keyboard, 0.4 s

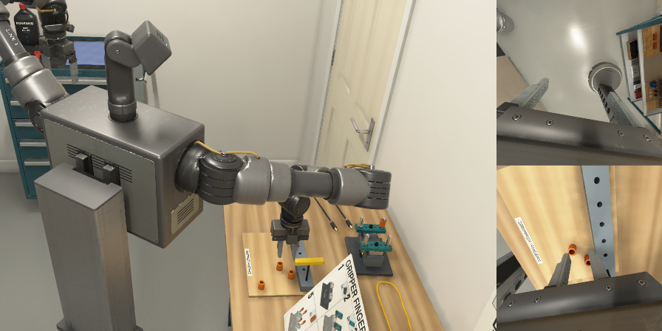R 194 1124 1148, 1 100 0, 100 -1 9, 34. L -576 756 1561, 0 100 0, 87 0 -48, 110. Base. Camera 1201, 4 57 82, 100 -6 0

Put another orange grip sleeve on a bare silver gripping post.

R> a12 f5 s5
